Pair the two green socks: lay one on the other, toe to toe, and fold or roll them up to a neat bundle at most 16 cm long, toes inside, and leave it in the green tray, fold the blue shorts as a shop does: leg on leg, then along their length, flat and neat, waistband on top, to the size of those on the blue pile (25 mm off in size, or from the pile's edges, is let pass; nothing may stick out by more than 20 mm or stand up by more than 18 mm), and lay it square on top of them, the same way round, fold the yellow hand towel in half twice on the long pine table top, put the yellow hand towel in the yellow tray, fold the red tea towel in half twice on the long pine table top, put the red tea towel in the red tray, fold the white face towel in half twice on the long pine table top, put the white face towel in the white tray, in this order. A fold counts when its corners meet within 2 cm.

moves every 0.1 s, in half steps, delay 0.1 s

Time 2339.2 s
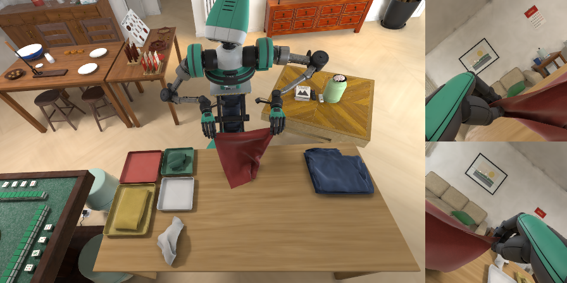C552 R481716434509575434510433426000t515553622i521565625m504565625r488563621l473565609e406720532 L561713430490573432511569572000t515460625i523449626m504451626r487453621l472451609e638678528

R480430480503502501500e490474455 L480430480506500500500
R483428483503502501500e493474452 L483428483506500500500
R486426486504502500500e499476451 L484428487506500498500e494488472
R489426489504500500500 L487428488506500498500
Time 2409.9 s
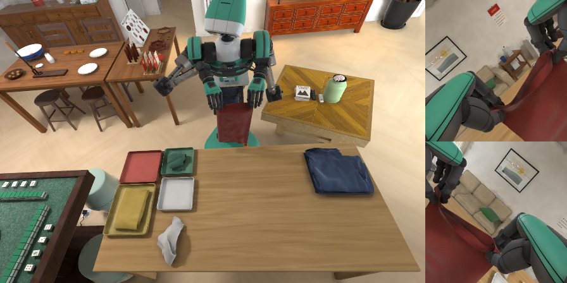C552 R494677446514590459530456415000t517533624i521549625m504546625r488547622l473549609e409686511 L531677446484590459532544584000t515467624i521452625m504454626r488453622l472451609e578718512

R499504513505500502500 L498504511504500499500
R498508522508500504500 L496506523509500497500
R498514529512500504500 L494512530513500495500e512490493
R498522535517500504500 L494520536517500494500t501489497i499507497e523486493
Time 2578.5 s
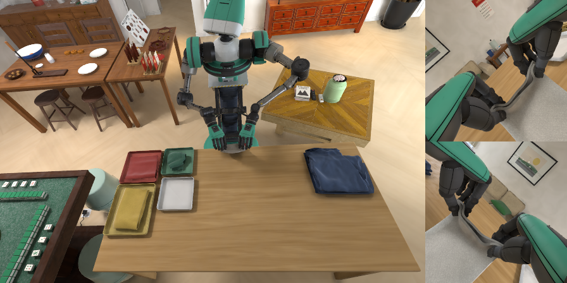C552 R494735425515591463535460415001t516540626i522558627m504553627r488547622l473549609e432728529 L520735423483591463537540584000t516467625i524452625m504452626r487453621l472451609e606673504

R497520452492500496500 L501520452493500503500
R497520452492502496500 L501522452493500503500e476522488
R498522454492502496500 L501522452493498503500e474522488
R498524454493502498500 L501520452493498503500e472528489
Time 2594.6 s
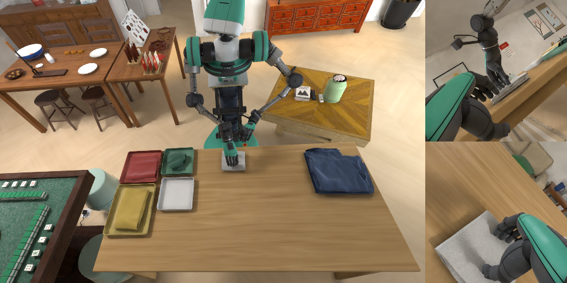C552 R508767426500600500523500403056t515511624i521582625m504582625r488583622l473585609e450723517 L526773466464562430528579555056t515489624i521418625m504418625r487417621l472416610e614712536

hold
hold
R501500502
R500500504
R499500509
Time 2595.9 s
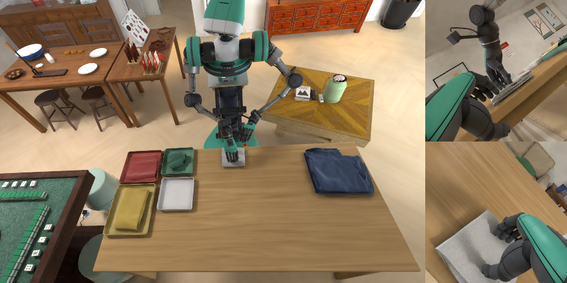C552 R508768433500600500526500403056t515512625i521582625m504582625r488583622l473585609e447726521 L526773466465562430528579555056t515489624i521418625m504418625r487417621l472416610e614712536

R500502522500498500500t501499499
R500500522500498500500
R500500523
R500500522500496500500
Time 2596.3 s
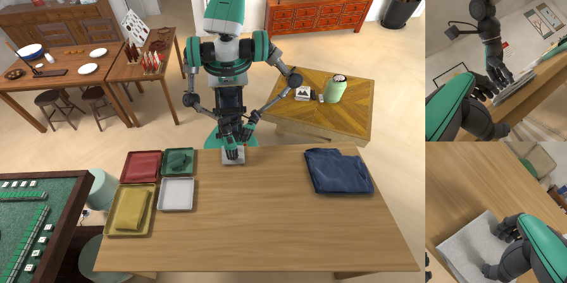C552 R509768438500600500527499404056t515512624i521582625m504582625r488583622l473585609e444727523 L526773466465562430528579555056t515489624i521418625m504418625r487417621l472416610e614712535

R501500519
R500502517t500499500
R501500515
R500500511501498502500
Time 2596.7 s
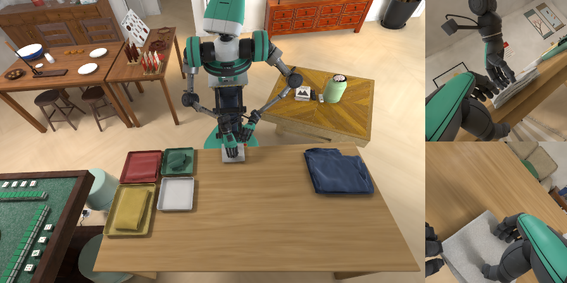C552 R509768442500600499529499404056t515511624i521583625m504582625r488583622l473585609e442728526 L526773466465562430528579555056t515489624i521418625m504418625r487417621l472416610e614712536

R498500507
Rt500498500
Ri500499501
R500500500
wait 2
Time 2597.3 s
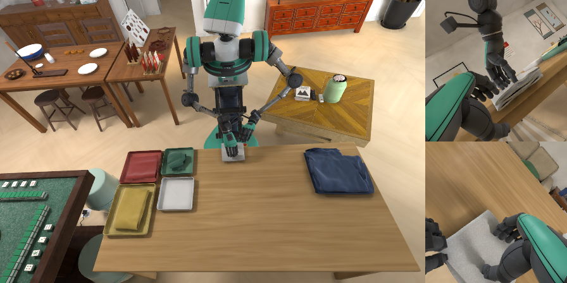C552 R508768443500600500530500405056t515511624i521582626m504582625r488583622l473585609e441729526 L526773466465562430528579555056t515489624i521418625m504418625r487417621l472416610e614712536

R500494500t499499501
R498486501499500498500i501500500
R496474501497500499500
R496464501495500498500t500501499i500500499
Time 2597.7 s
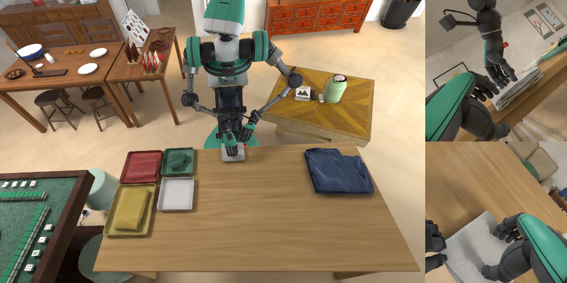C552 R508766443500600499530499405057t515510625i521582626m504582625r488583622l473585609e441729526 L526773466465562430528579555056t515489624i521418625m504418625r487417621l472416610e614712536

R494464502492500496500t501504499i499499499m500499500r500496500l500496500
R492470507490500497500t501511499i499495499m500497500r500494500l500494500
R487482516485498495500t501500500i500501500m500500501r500501500l500501500
R481490522480496492500t500497500m500501500r500503500
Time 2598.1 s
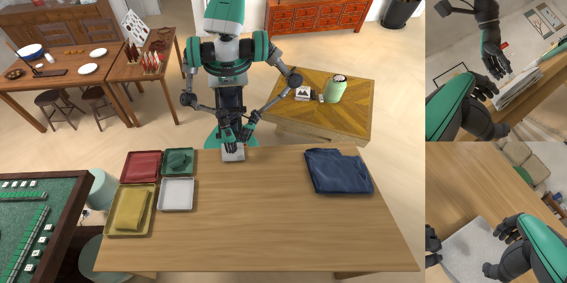C552 R507759444502600493530492405049t515516624i521579625m504581625r488579622l473580609e438729528 L526773466465562430528579555056t515489624i521418625m504418625r487417621l472416610e614712536

R475496531476496492500
R472496538472494489500
R468498546470494488500
R467498549467494487500
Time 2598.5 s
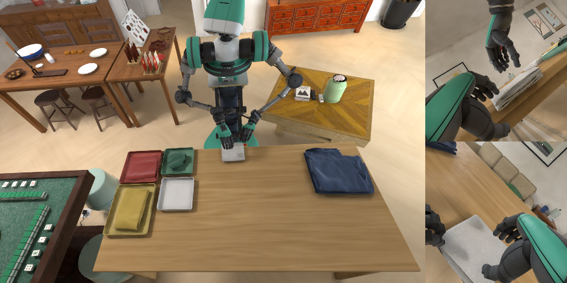C552 R502758450510596474532472409056t515511624i521582625m504582625r488583622l473585609e428731539 L526773466464562430528579555056t515489624i521418625m504418625r487417621l472416610e614712535

R468500551467492487500
R468502551467492487500
R471504547467492487500
R473504542470492488500
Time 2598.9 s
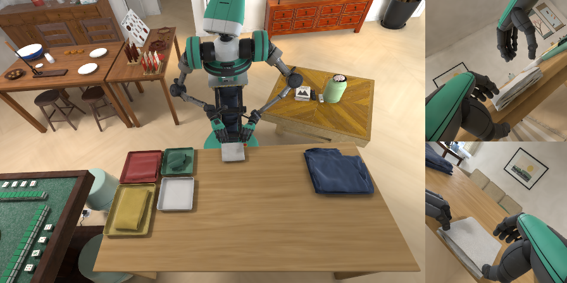C552 R495757460520586453533449421056t515511624i521582625m504582625r488583622l473585609e416731558 L526773466464562430528579555056t515489624i521418625m504418625r487417621l472416610e614712535

R478502534472494489500
R482502526475496490500
R489506515479498491500
R494512507485500493500
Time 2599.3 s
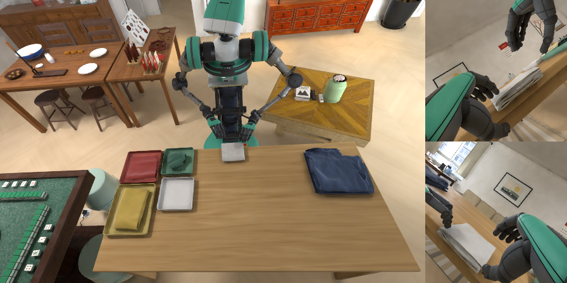C552 R491757466529573438531432434056t515511624i521582625m504582625r488583622l473585609e418731577 L526773466465562430528579555056t515489624i521418625m504418625r487417621l472416610e614712535

R498524501487500494500
R500536500490500495500
R500546500490500495500
R500550500490502495500
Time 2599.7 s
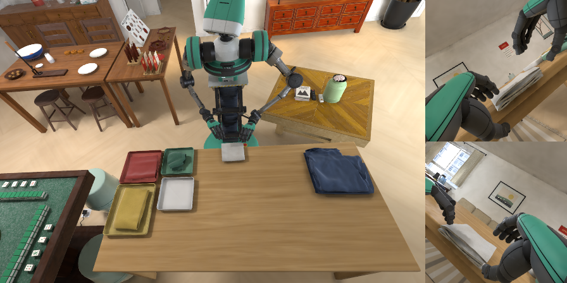C552 R491762466532566432529425441056t515511624i521582625m504582625r488583622l473585609e431734587 L526773466465562430528579555056t515489624i521418625m504418625r487417621l472416610e614712535

R500550500e573510513
R499542498497500497500
R499530498
R499518498
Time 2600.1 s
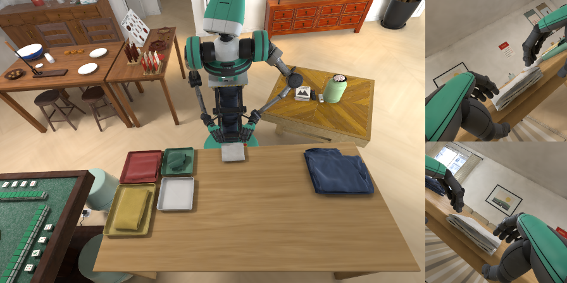C552 R491772466534562429526421444056t515511624i521582625m504582625r488583622l473585609e445736590 L526773466465562430528579555056t515489624i521418625m504418625r487417621l472416610e614712536

R500508500498500501500
R500502500
hold
hold
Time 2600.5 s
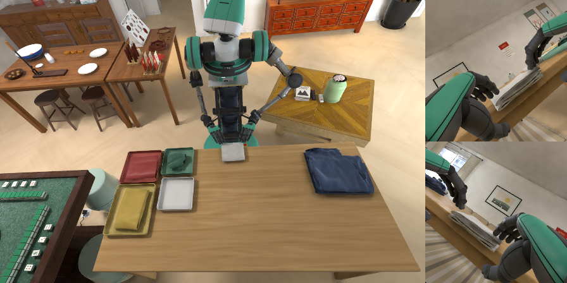C552 R491774466534561428526421445056t515511624i521582625m504582625r488583622l473585609e448737589 L526773466465562430528579555056t515489624i521418625m504418625r487417621l472416610e614712536

R501498497 L499498496
R502496495 L498498494
R507496489 L496498489
R509496484 L494498483
R511496479 L489496476
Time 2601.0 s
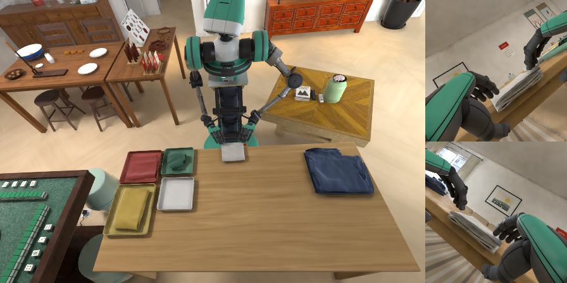C552 R492773465534561428526421445056t515511624i521582625m504582625r488583622l473585609e448737588 L525773465465562430528579555056t515489624i521418625m504418625r487417621l472416610e614713535

R512494474 L488496474
R512496474 L490496472
R509496473 L490496472
R511498472 L487496471
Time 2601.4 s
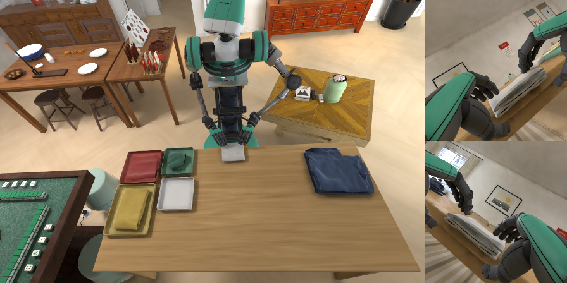C552 R494772459534561428526421445056t515511624i521582625m504582625r488583622l473585609e448739583 L523772460465562430528579555056t515489624i521418625m504418625r487417621l472416610e612713533

R510496471 L489498470
R510498475 L491498476
R508498482 L493498481
R505494490 L498494488
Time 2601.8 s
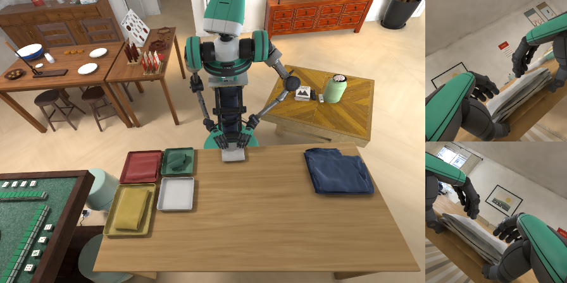C552 R496772454534561428526421445056t515511624i521582625m504582625r488583622l473585609e449740577 L521772454464562430528579555056t515489624i521418625m504418625r487417621l472416610e609714530

R500490496 L498492494
R499488498 L499488498
R500488500t500501500 L500488500
R500490500 L500490500
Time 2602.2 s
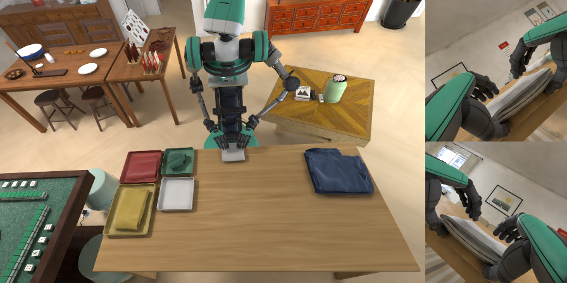C552 R497770452534561428526421445057t515511624i521582625m504582625r488583622l473585609e448740576 L520770452465562430528579555056t515489624i521418625m504418625r487417621l472416610e609714529

R500494500 L500494500
L500496500
R500498500t499501501
hold
